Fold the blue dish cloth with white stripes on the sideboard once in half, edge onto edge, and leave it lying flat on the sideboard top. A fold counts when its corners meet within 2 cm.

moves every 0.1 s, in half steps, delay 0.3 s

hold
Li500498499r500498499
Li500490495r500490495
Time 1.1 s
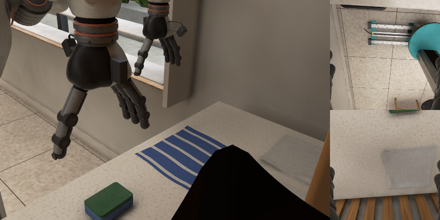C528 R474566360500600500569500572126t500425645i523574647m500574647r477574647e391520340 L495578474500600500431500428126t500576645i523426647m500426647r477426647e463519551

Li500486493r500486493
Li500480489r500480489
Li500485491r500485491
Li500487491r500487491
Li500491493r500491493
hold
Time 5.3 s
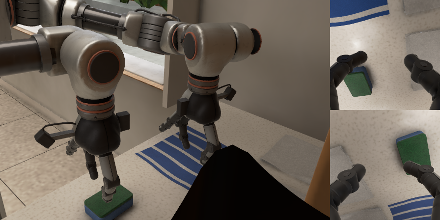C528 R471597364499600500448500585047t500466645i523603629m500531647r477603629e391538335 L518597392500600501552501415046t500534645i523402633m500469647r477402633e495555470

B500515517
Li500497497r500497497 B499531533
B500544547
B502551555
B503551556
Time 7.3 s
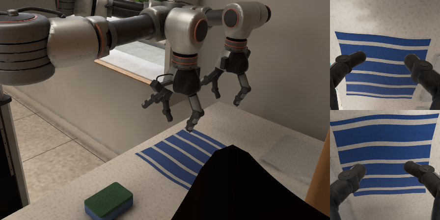C528 R511597423500600500428500569047t500467645i523603629m500531646r477603629e440538374 L549597462500600500572500430047t500534645i523400632m500468647r477400632e507555532

R490572489500506500500t500512500m500488500 L481570478500494500500t500489500m500512500
R489580485500506500500t500504499i500499501m500495499r500499501 L477580475500492500500t500498500m500502499
R487584486500506500500t500511497i500497503m500484495r500497503 L475584476500492500500t500493499i500498498m500510497r500498498
R489580490500506500500t500504500i500499500m500497500r500499500e491540491 L478580477500494500500t500499500i500496497m500503500r500496497
R493568494t500508498i500499501m500490497r500499501e495530498 L487568486t500496500
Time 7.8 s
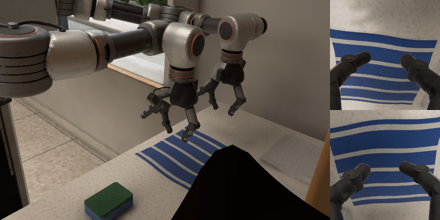C528 R509609421500600500431500572029t500476645i523603629m500522647r477603629e439547372 L545609458500600500575500434029t500525645i523401632m500478647r477401632e506562530

R497552499t500499501i500501499m500504502r500501499 L496552497t500499500m500501500
R500536500t500499501i500504497m500504502r500504497 L500536500t500489497i500501500m500515495r500501500
R500524500i500503497r500503497 L500524500t500499500i500499499m500500501r500499499
R500518500i500502498r500502498 L498520501t500498500i500499500m500503500r500499500
R498518501 L498516501t500502502m500492503
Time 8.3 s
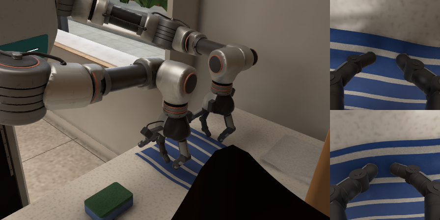C528 R507628419499600500433500574017t500481644i523601631m500516645r477601631e438556372 L542628454500600501577501437018t500521644i523398630m500485645r477399630e504570528

Rt500499501 L500516500500500500500t500503502
R502518499 L503516501m500492502
R502518499501500502500 Lt500504502i500499499m500491502r500499499
Rt500499501m500503502 Lt500504503m500490503
Lt500505503m500490503
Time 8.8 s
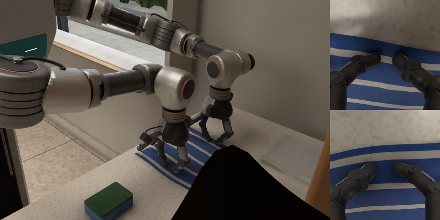C528 R507629420501600499433501574019t500480644i523603629m500517646r477603629e438557372 L541630454501600499577499437013t500518643i523399630m500487645r477399630e503571528

Rt500501501m500500502 Lt500502502m500496502
Rt500504500m500497501 Lt500498501m500501501
Rm500497501 Lt500497501
Rt500499500m500496500 L503518501t500500501m500502501
Rm500496501 Lt500502501m500503501
hold
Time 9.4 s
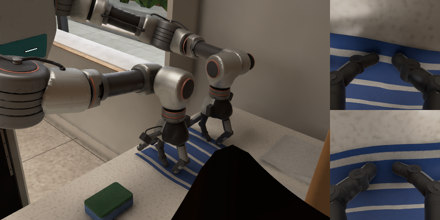C528 R507629420501600499433501574014t500482645i523603629m500514646r477603629e438557372 L541629454501600499577498437013t500517644i523399631m500486646r477399631e503571528

Rm500497501 Lm500503501
Rm500497501 Lm500503501
Rt500498501m500497501 Lm500503501
Rm500497501 Lm500503501
Rm500497501 Lm500503501
